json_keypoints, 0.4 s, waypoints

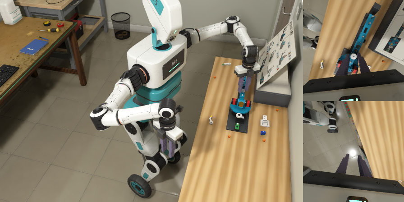R 400 -420 1064, 0 0 -100, 98 -17 0, 35. L 454 262 976, 0 0 -100, 60 80 0, 32. Base. Camera 882 -1102 2110, -47 58 -67, 79 61 -4
{"right": {"points": [399.5, -420.0, 1183.7, 372.7, -415.1, 1063.7, 427.1, -424.7, 1063.8]}, "left": {"points": [453.2, 261.7, 1096.1, 469.3, 282.7, 976.2, 438.0, 241.5, 976.0]}, "base": [0.0, 0.0, 0.000]}

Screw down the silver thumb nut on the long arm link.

{"right": {"points": [400.1, -420.9, 1183.2, 372.8, -415.3, 1063.2, 427.2, -425.0, 1063.1]}, "left": {"points": [453.4, 261.5, 1100.1, 458.5, 287.5, 980.2, 448.9, 236.7, 980.0]}, "base": [-0.5, 0.0, 0.000]}
